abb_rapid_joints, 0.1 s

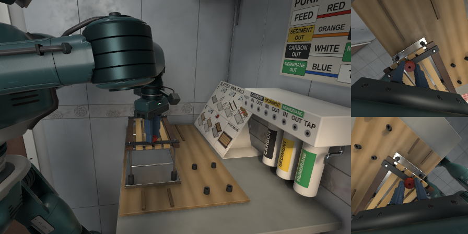R joints 99 4 -98 91 -81 81 -59, 396 71 177, 0 2 -100, -57 -82 -2, 27. L joints 75 75 -72 120 88 -95 94, 375 330 176, 1 0 -100, 76 -65 0, 26. Torso joints 402. Base. Camera 398 -526 432, 11 95 -31, 99 -10 3
T_ROB_R: MoveAbsJ [98.6,3.7,-98.0,91.2,-81.5,81.4,-58.9], vmax, fine, tool0;
T_ROB_R: g_MoveTo 26.8;
T_ROB_L: MoveAbsJ [74.9,75.2,-71.9,120.2,88.1,-94.8,94.0], vmax, fine, tool0;
T_ROB_L: g_MoveTo 25.6;
Set_torso [402.4];
Set_base [0.0,0.0,0.0];

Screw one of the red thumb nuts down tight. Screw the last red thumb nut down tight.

T_ROB_R: MoveAbsJ [99.0,3.5,-99.2,90.9,-80.8,80.3,-33.2], vmax, fine, tool0;
T_ROB_R: g_MoveTo 0.0;
T_ROB_L: MoveAbsJ [74.1,74.9,-71.5,120.0,87.5,-94.9,67.0], vmax, fine, tool0;
T_ROB_L: g_MoveTo 0.0;
Set_torso [405.8];
Set_base [-0.1,0.1,0.0];
